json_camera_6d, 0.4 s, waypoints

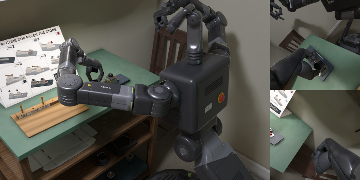R 132 -325 1503, -2 83 56, -72 -39 57, 0, tips 22 44 80, 18 48 125, 6 44 75, -10 40 66, -22 38 59. L -201 -50 1399, -1 83 56, -89 24 -38, 17, tips 14 -30 124, 24 -63 125, 6 -61 126, -10 -43 56, -22 -42 51. Camera 810, 2 -83 -55
{"right": {"position": [0.132, -0.325, 1.503], "rotation": [-0.693, 0.392, -0.606, -0.721, -0.395, 0.569], "gripper": 0.000, "thumb": [0.022, 0.044, 0.080], "index": [0.018, 0.048, 0.125], "middle": [0.006, 0.044, 0.075], "ring": [-0.010, 0.040, 0.066], "little": [-0.022, 0.038, 0.059]}, "left": {"position": [-0.201, -0.050, 1.399], "rotation": [0.448, 0.501, -0.740, -0.894, 0.242, -0.378], "gripper": 0.017, "thumb": [0.014, -0.030, 0.124], "index": [0.024, -0.063, 0.125], "middle": [0.006, -0.061, 0.126], "ring": [-0.010, -0.043, 0.056], "little": [-0.022, -0.042, 0.051]}}

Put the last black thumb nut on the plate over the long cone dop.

{"right": {"position": [0.132, -0.326, 1.503], "rotation": [-0.693, 0.391, -0.606, -0.721, -0.395, 0.569], "gripper": 0.000, "thumb": [0.021, 0.044, 0.081], "index": [0.017, 0.048, 0.124], "middle": [0.006, 0.043, 0.075], "ring": [-0.010, 0.040, 0.067], "little": [-0.022, 0.038, 0.059]}, "left": {"position": [-0.201, -0.049, 1.398], "rotation": [0.530, 0.473, -0.704, -0.848, 0.278, -0.452], "gripper": 0.019, "thumb": [0.014, -0.028, 0.124], "index": [0.024, -0.064, 0.125], "middle": [0.006, -0.062, 0.125], "ring": [-0.010, -0.044, 0.055], "little": [-0.022, -0.042, 0.051]}}
